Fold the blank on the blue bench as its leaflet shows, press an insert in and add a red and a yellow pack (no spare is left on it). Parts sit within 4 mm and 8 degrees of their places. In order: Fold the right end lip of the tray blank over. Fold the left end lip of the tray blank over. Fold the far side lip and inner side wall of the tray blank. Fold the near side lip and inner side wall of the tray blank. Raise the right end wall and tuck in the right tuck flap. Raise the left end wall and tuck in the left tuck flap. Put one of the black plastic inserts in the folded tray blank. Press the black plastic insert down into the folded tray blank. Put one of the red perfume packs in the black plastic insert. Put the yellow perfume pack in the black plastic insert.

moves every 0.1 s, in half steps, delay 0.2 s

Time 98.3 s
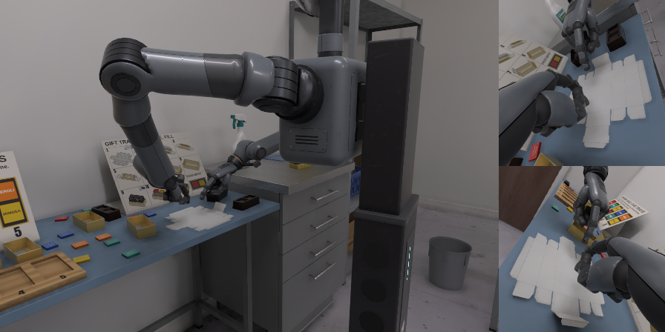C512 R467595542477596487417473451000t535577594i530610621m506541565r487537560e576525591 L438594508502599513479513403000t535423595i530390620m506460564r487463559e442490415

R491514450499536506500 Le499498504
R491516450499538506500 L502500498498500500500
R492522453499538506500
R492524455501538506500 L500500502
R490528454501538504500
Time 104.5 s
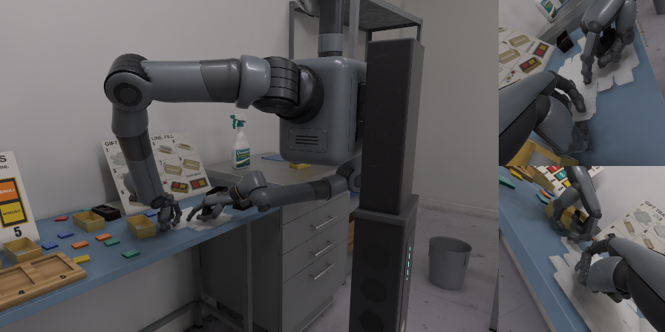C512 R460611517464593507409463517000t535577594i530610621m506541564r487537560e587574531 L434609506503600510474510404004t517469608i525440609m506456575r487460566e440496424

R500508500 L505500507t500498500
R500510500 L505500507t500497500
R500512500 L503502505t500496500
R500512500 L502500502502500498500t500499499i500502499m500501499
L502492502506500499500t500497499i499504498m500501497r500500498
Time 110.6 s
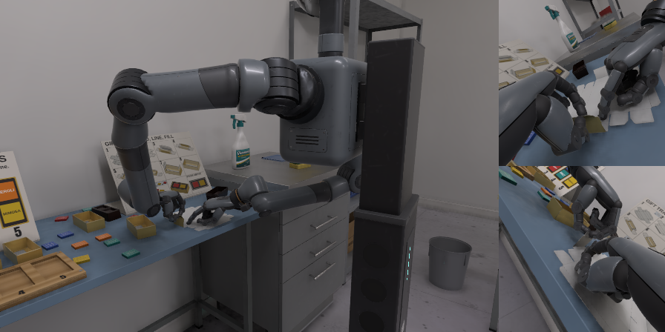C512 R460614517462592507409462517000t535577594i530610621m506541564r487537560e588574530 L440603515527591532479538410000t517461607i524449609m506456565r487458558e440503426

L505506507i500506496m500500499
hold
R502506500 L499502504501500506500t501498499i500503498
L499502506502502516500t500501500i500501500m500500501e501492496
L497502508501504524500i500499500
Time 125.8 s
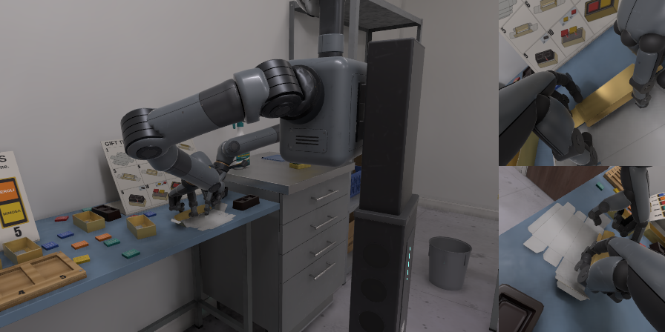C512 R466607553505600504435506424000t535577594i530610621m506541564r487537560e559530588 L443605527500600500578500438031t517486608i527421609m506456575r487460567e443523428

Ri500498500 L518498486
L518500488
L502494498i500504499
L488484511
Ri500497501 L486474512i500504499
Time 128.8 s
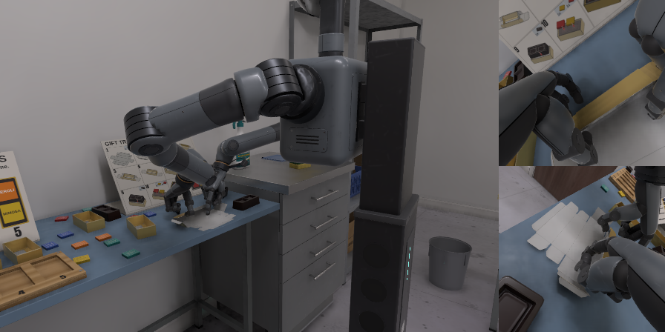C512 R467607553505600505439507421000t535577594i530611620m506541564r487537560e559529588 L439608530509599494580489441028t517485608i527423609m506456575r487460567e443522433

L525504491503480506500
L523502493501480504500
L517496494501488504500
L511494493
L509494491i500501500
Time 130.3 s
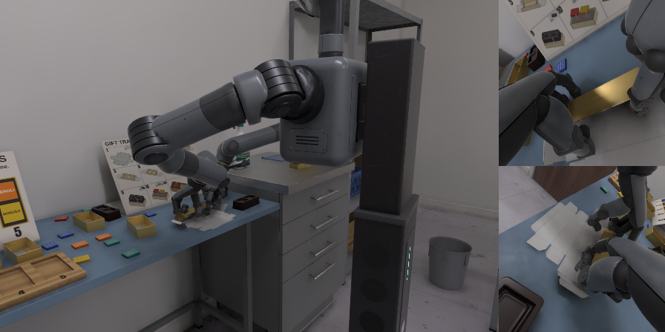C512 R467607553505600504439506421000t535577594i530611620m506541564r487537560e559529588 L445607527505600497592494461021t517477608i527423609m506456575r487460567e445527433

L493502505508470513500t500491498i499509498m500500497r500500497
Ri500497501 L495502503505482509500t501491498i500508498m500500497r500500497
Li500506499m500500497r500500497
Lt501494499i500505499m500500497r500500497
Ri500497502 Lt501495499i500505499m500500497r500500497
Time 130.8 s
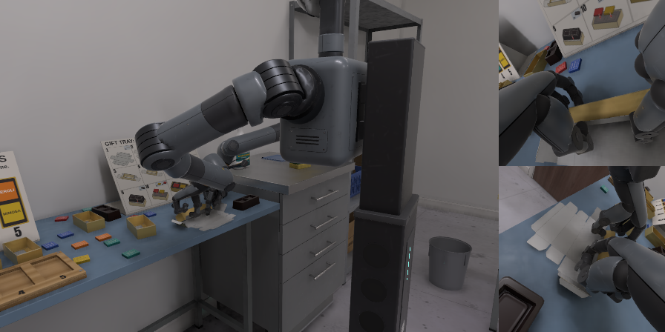C512 R467607553505600504439506421000t535577594i530611620m506541564r487537560e559529588 L443607529496600503598505480007t518469605i526435606m506456570r487460562e447531438

Ri500496502 Lt500495499i499505499m500500497
Lt500495499i500505500m500500497r500499498
Lt500495499i500505500m500500497
Lt499503503i500499504m500500509r500500509
Li500498504
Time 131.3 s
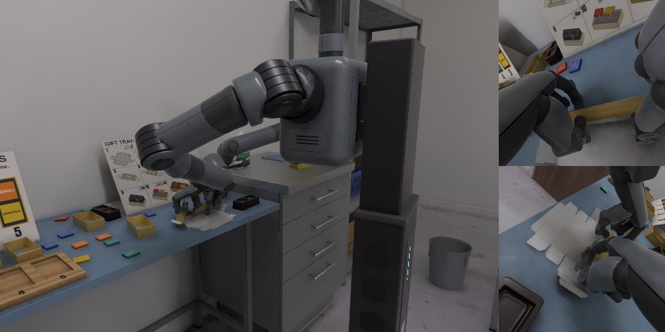C512 R467607553504600504439506421000t535577594i530610621m506541564r487537560e559529588 L443607529496600503598505480000t518461604i525443605m506456565r487459558e447531438

Lt500501501i500500501m500500508r500500506
Lt501493498i500506497m500500499r500500499
Lt501490496i499510495r500500497
Lm500500497r500500497
Lt501492497i499507496m500500497r500500497
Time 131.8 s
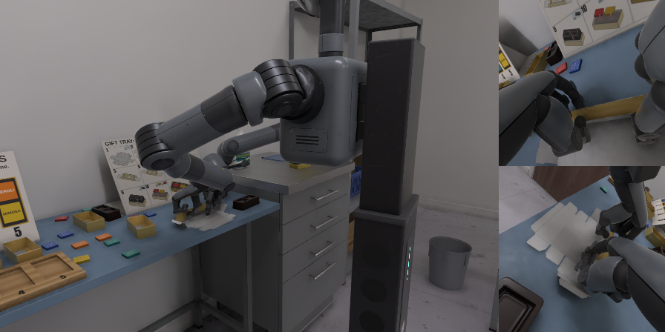C512 R467607553504600504439506421000t535577594i530610621m506541564r487537560e559529588 L443607529496600503598505480000t518460606i525444607m506457572r487459565e447531438

Lm500500497r500500497
Li500507496m500500497r500500497
R504502499503498496500 Lt502492496m500500497r500500497
R509490495503496496500 L498502500500498500500t502491496i499508496m500500497
R506486489504494499500 L495502493500496500500m500500497r500499498
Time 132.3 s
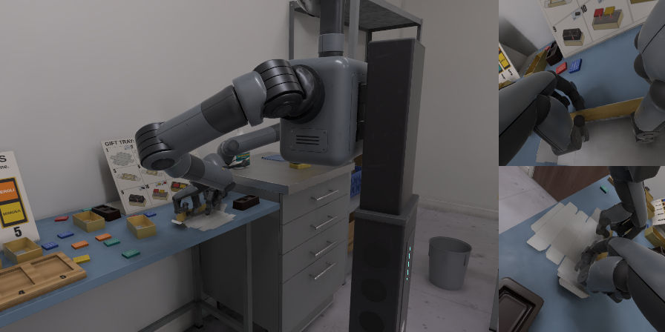C512 R467607553504600504439506421000t535577594i530610621m506541564r487537560e559529588 L443607529496600503598505480000t517460606i525446607m506456568r487459560e447531438

R498490484502494498500i500500499 L494502485500494500500
R493496479500492498500i500502499 L495502477500492500500
R486498482500492500500i500503499 L495502475500492500500m500499499r500499499
R486504484500492500500 L495504479500492500500
R489510488500494500500 L494504483500494500500
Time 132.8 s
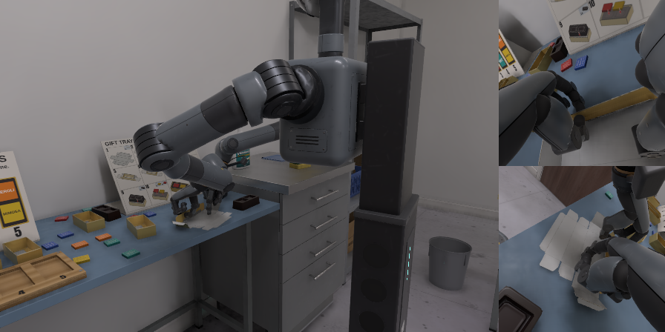C512 R467604549505600506444508417000t535577594i529608621m506541564r487537560e558529588 L441607526496600503599505485000t517459606i525446608m506456564r487458558e447531436

R495514491500496500500 L497502490
R498514498 Lt502492496
R500512500 L501502496497504495500t501496498i500504498
L503500494493510489500t500501500i500499500
L503496494490518483500e489476490
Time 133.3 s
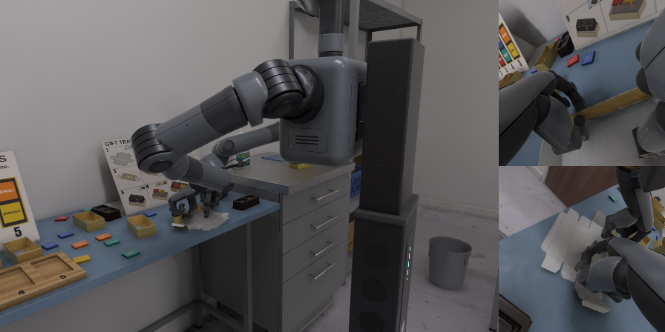C512 R465606547505600506448507415000t535577594i530610620m506541564r487537560e554530586 L440607523496600503599505488000t517459606i525446608m506455564r486458557e447531433

L503492494489522478500t500502500i500498500
Ri500498501 L503492496492516485500t500502500i500498500
L500494500497506494500t500504500i500497500
hold
Ri500497501
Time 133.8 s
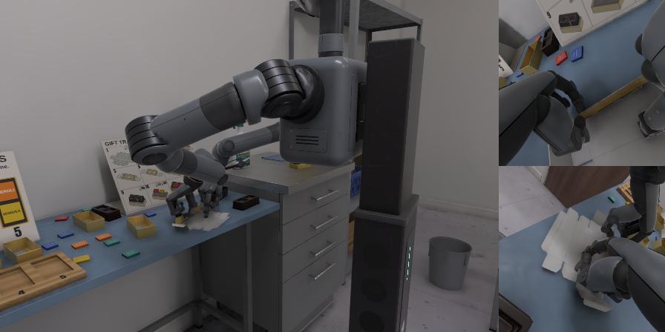C512 R465607547504600505448506415000t535577594i530611620m506541564r487537560e554531586 L442606521509599495596490474000t517461606i525443608m506455564r486458557e445526431

hold
hold
L500502500
Ri500497501
L500502502502498502500t500498500i500502500
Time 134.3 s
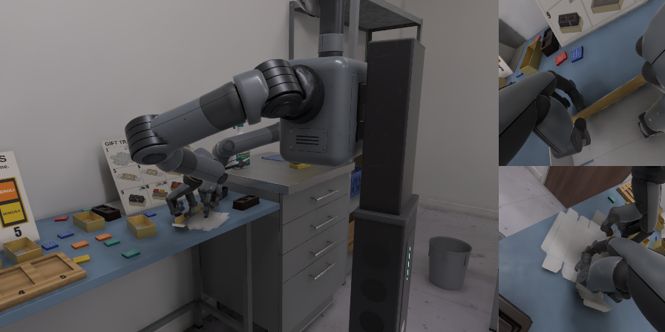C512 R465607547504600505448506415000t535577594i530611620m506541564r487537560e554531586 L442606521509599495596490474000t517464607i525441608m506455564r486458557e444526431

Ri500496501 L495500505503492506500
L495502507505486511500t500500501i500499500m500501511r500502510
Ri500496502 L495502509506484513500t501498500i500501499m500501510r500502509
L495502507507488511500t500500501i500501501m500500509r500501508
L495502505t501500500i500501500
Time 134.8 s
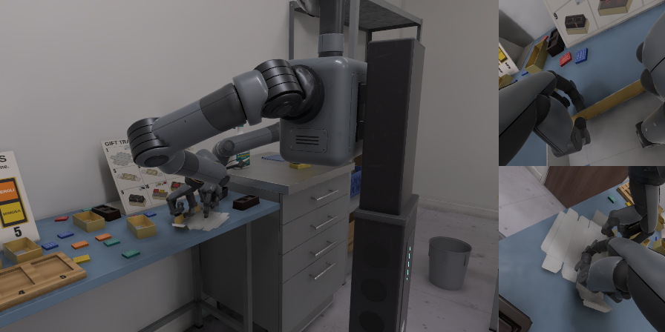C512 R465607547504600505448506415000t535577594i530611620m506541564r487537560e554531586 L441606522504600498598496481000t517463607i525441608m506457569r487459562e445528432

L496506501t500498499i500503499m500500499r500500499
L498510500t500501500i500501500m500500501r500500501
Ri500496501 L500510500t500499499i500502499m500500499r500500499
L500508500t500497499i500503499m500500498r500500498
L500510500t500501501i500500501m500500502r500500501
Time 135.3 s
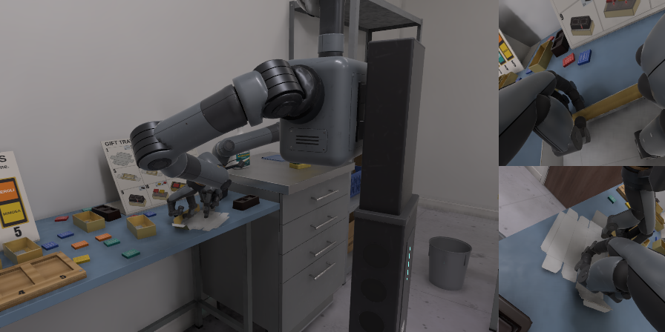C512 R465607547504600505448506415000t535577594i530610621m506541564r487537560e554531586 L440607523500600500599500485000t518462607i525444608m506457574r487460566e446530433

Ri500496502 L500512500m500500503r500500501e499498506
L500514500t499503501i500498501
Ri500495502 L502518498t500503501m500499504
Ri500496501 L502522498m500499505
L502524498t500502501
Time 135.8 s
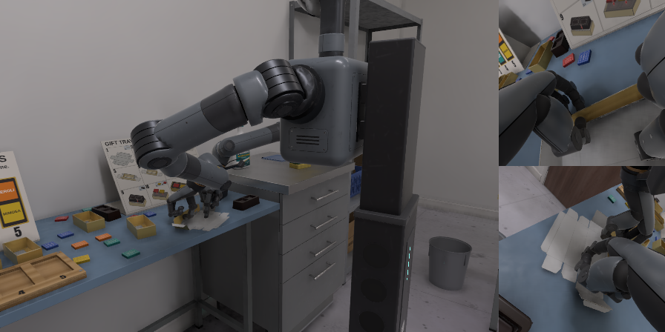C512 R465607547504600505447506415000t535577594i530610621m506541564r487537560e554531586 L440608523500600501599500485000t517463607i525444609m506457572r487460566e446530434

L502526498
L505526497m500499506
L506524497
L507518495m500499508
L507510495i500498500m500499509
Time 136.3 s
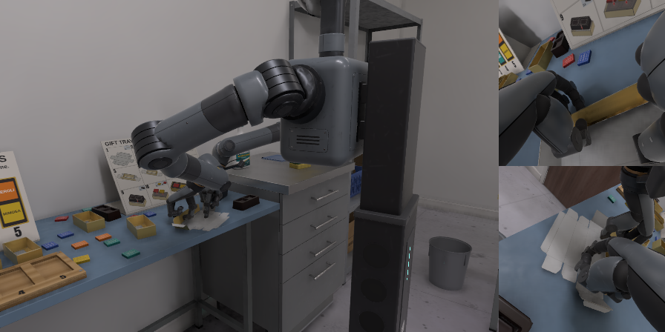C512 R465607547504600505447506415000t535577594i530610620m506541564r487537560e554531586 L439608524499600501599501485000t517465608i525444609m506456571r487460566e446530434

L506500497m500499507
L505498497m500500506
Ri500495502 L500500498
hold
Li500501500m500500502
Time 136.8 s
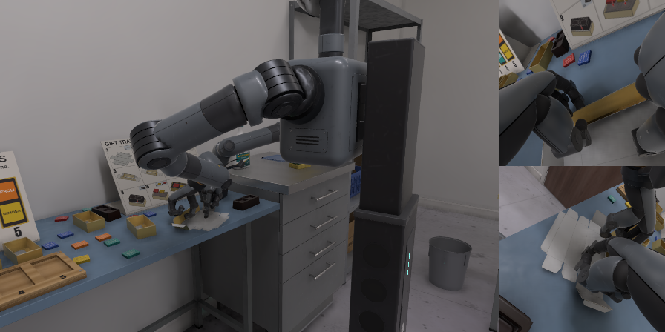C512 R465607547504600505447506415000t535577594i530611620m506541564r487537560e554531586 L441607523500600500599500485001t517465608i525441609m506455578r487460566e446530433

hold
L498504498500498500500t500498499i500502499m500500497
L498506498500496500500t501495498i500504498m500500496r500500499
L498508500500494500500t501493497i499506497r500500497
Lt501492496i499507496m500501497
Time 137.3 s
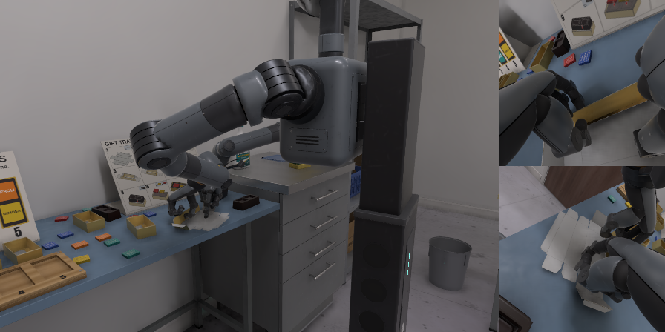C512 R465607547504600505447506415000t535577594i530610621m506541564r487537560e554531586 L441607523500600500599500486000t517465608i525442609m506456577r487460566e446529433

L500504500m500500497r500500497
Lt501494498i500506497m500500497r500500497
R502504502i500495502 Lm500500497
R502492502 Lm500500497r500500497
R495486507504494499500 L500504500500504500500m500500497
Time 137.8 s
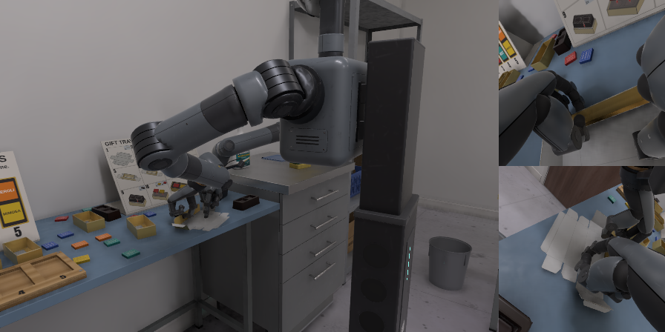C512 R465607547504600505448506415000t535577594i530610621m506541564r487537560e554531586 L440607523500600500599500488000t518459606i525446607m506456571r487460562e446530434

R482488516504480499500i500498500 L500502500500512500500t501494497m500500497r500499497
R480496511502478500500i500503499 L502502500500516500500m500500497
R496498499500496500500i500504498 L502502500500518500500
R516502490500512500500i500504499 L502502500500518498500m500500497r500499498
R522506489500516500500i500502499 L504502501500518500500
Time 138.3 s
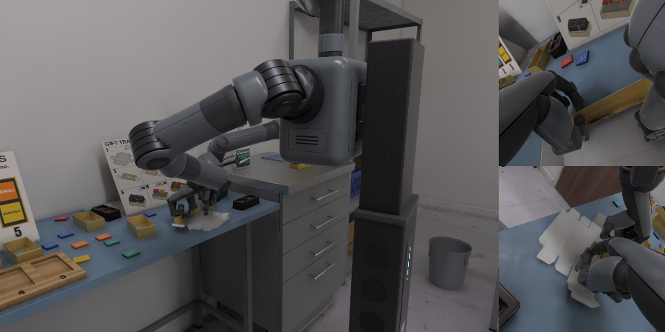C512 R462605549504600507457508410000t535577594i529607622m506541564r487537560e550530585 L441607523500600501598500479000t517459606i525446607m506456567r487459558e446529432

R517512490500514500500 L504502503500514500500e495488495
R507516495 L502502502500508500500m500499499r500499500
R500516500 L498502502t501496499i500504499
Lt500499500i500501500m500500501r500501500
R500510500 L496504499t500501500i500499500m500501501r500501500
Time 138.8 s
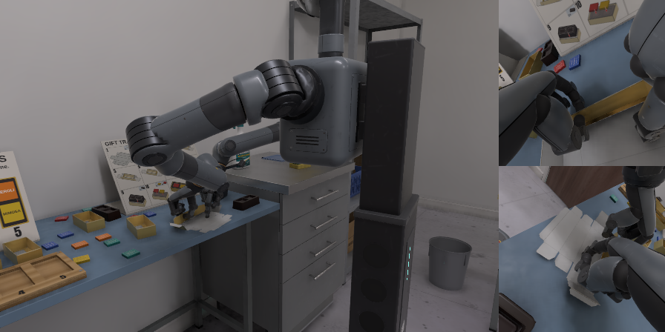C512 R466606547505600506448508415000t535577594i530610620m506541564r487537560e555531586 L442607523500600501595500468000t517459606i525446607m506456564r486457556e445527431

L498510500
Ri500499501 L498514500
L500514500500502500500i500501500
Ri500499501 L500516500i500500499
L500520500i500501500
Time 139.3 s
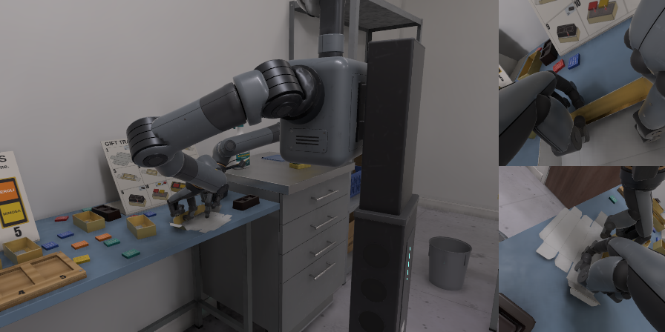C512 R466607547504600505448507415000t535577594i530610620m506541564r487537560e555531586 L441608523500600501595500468000t517461606i525445607m506456564r487458556e445528431

L498520500t500504500i500496500
L494520501t501508501i501494501m500500505r500501504
Ri500500499 L490520503m500500507r500501505
L490518501t501513502i501491501m500500513r500501505
Ri500499500 L494516499t500512501m500500512r500501506
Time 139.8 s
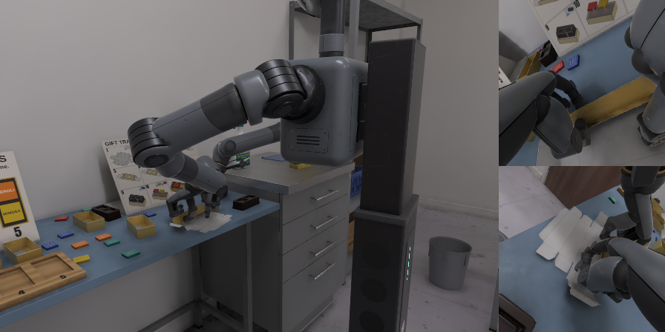C512 R466606547504600505448507415000t535577594i530610621m506541564r487537560e555531586 L440609524499600501594501467002t517466606i525441607m506456563r487459559e445528431

L496512497t500511500m500498509
Ri500498501 Lt499508501i500498501m500500504r500500504
Lt499505501m500501500
L500500500t499506500i500496500m500501498
L500492498i501495500
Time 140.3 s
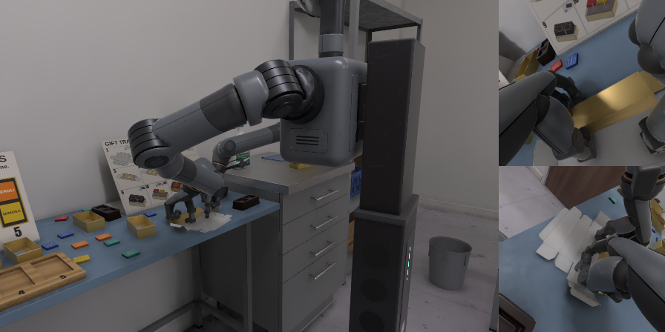C512 R466607547504600505448506415000t535577594i530611620m506541564r487537560e555531586 L439611524500600500594500467019t518479606i526433609m506455578r487460566e445529431

Ri500498501 L498476500t500507501i501493500
L498458500500504500500t500501500
L500458500500508500500t500498500i500498500e489470490
Ri500498501 L500476500
hold
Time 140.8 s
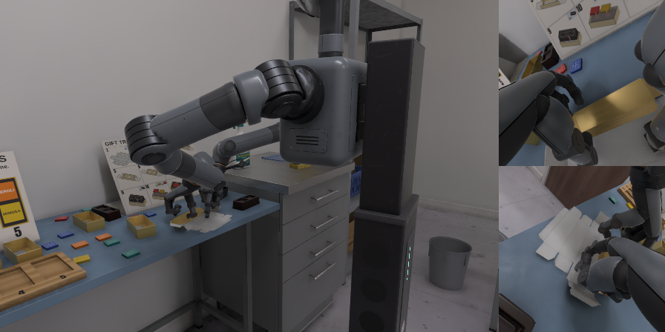C512 R466607547504600505448506415000t535577594i530610620m506541564r487537560e555531586 L439605524500600500594500465028t517485608i526426609m506456575r487460567e444526430

Lt500499500
Ri500498501
R502506502501500492500 L515498492500502500500t500502500i500497500
R502498502496498483500e474490496 L552490473500506502500
R502488500491496477500 L581488455501510504500
R505482497489494474500 L594496448501510504500e507508467
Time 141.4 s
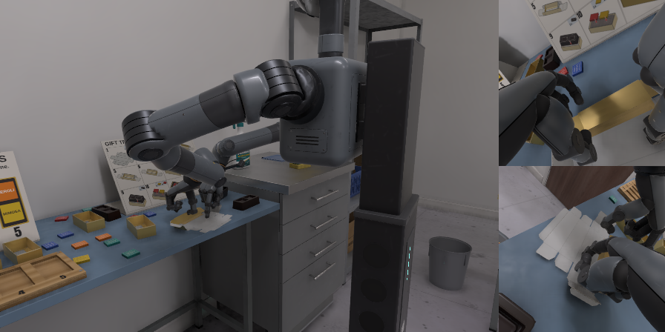C512 R466607547507600504448507415000t535577594i530611620m506541564r487537560e554531586 L442602522500600500593500463026t517483607i527425609m506456575r487460567e444524429

R509486495487494474500i500501500 L592512450501510504500e509516475
R511496495487494476500i500501499 L583532455501512504500e513528482
R508504497489496480500 L563538466500510502500e514530488
L532522484e507516495
Ri500501500
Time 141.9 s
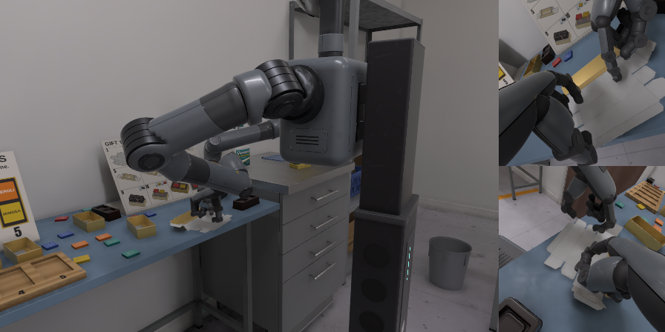C512 R469604546529595494454508411000t535577594i529609621m506541564r487537560e546530583 L465605509496600502589505454028t517484607i527423609m506456575r487460567e446527421

R502500500 L502500500500500500500
L500500500
hold
R500502500500500498500 L498506500
R500508500 L498514500
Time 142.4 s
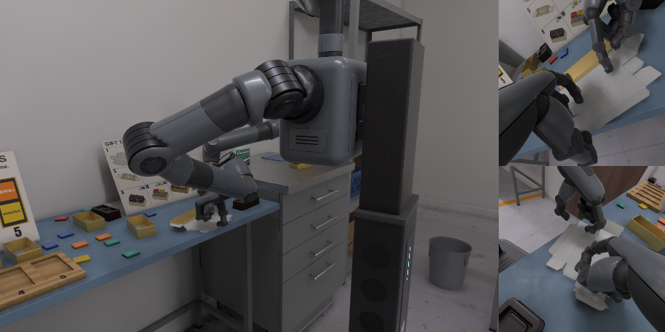C512 R469604546531595492455508411000t535577594i530610621m506541564r487537560e544530583 L467607508496600502588505453028t517484607i527423609m506456575r487460567e447530421

R500514500 L498520502
R500518500 L498518502
R500516500 L498512502
R500512500 L494506501
R500510500 L494502503
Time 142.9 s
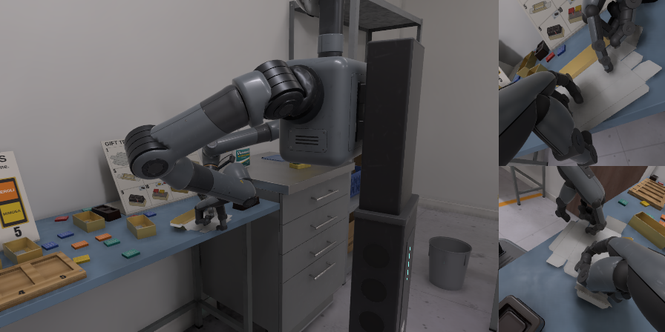C512 R469607546532594492455508411000t535577594i530610621m506541564r487537560e543531582 L466611509496600502588505453028t517484607i527423609m506456575r487460567e447531421

R500510500 L492502503
Ri500499500 L492502503
L492500503
L494496503
L496492501500500498500
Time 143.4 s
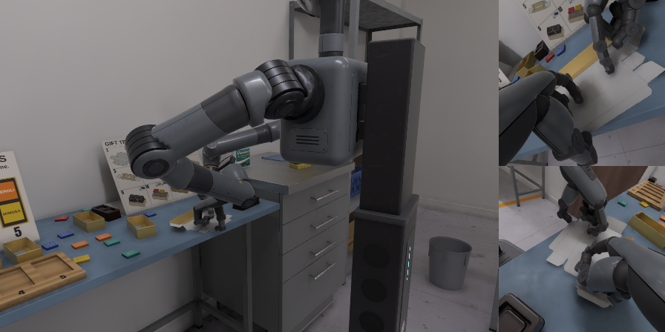C512 R469607546531594491455506411000t535577594i530611620m506541564r487537560e543532581 L465611509496600502588505453029t517484608i527423609m506456575r487460567e447531421

Ri500498501 L495486503
L495482503502500502500
L495478503503500506500i500501500e495490503
L495478503505500509500t501497500i500503500m500500498r500500499
L495480503503500506500t501495499i500504499m500500497r500500497
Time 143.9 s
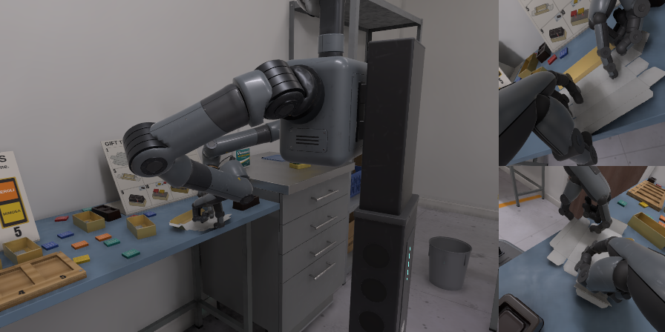C512 R469607546531594491455506411000t535577594i530611620m506541564r487537560e543532581 L464608509495600503588506453029t517485608i527423609m506456575r487460567e447530420

L492482503501500504500i500504499m500500497
Ri500498501 L494484501t501495499i500504499m500500497r500500497
L509492495t500500501i500499501m500500502r500500503
Ri500497501 L519504491r500500503
L520522489
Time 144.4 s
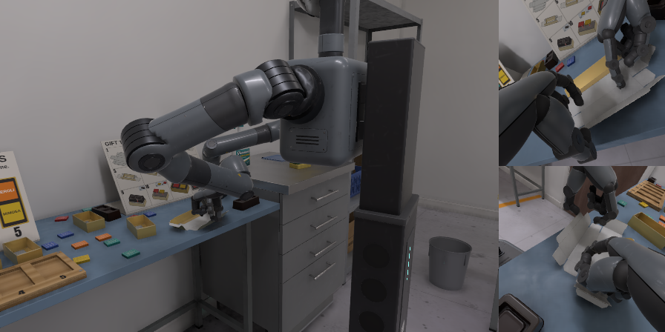C512 R469607546531594491455506411000t535577594i530611620m506541564r487537560e543532581 L463603510491599505588511453021t518480607i526428608m506456571r487460563e446528420

L513532492t500501500
L502532498e503510508
L491526505
L481514509
L476504511
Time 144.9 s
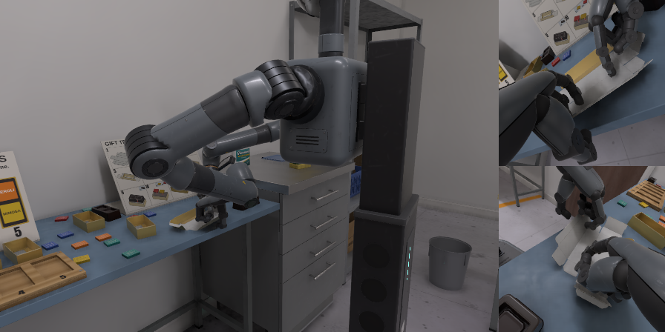C512 R469607546531594491455506411000t535577594i530610620m506541564r487537560e543532581 L466609508491599505588511453024t518481608i526426609m506456574r487460566e447531420

L478500511
L480496511
L480490511
Ri500497501 L483486510
L485484508
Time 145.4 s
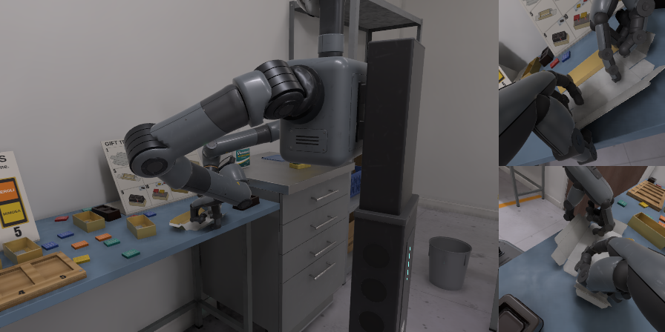C512 R469607546531594491455506411000t535577594i530610620m506541564r487537560e543532581 L461609511491599505588511453024t518481608i526426609m506456574r487460566e447530421

L485484506
L483486508
L481492509
L481494509e495488505
R502504502 L489496505498500498500t500495500i500505500e495488505
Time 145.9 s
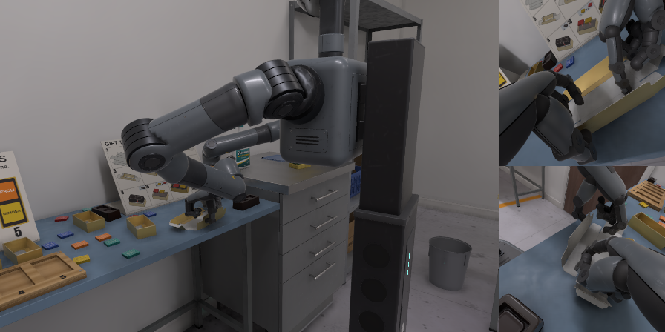C512 R469607546531594491455506411000t535577594i530610620m506541564r487537560e543532581 L457605513491599505588511453024t518482608i526426609m506456575r487460566e446528421

R500492502i500496502 L506498497495500491500
R495486505506500503500 L513498494495500491500i500505500
R485486508510500514500i500499501 L509498495t500498500i500505500
R481492509511500520500i500502499 Lt500498500
R479494509511500522500i500503499
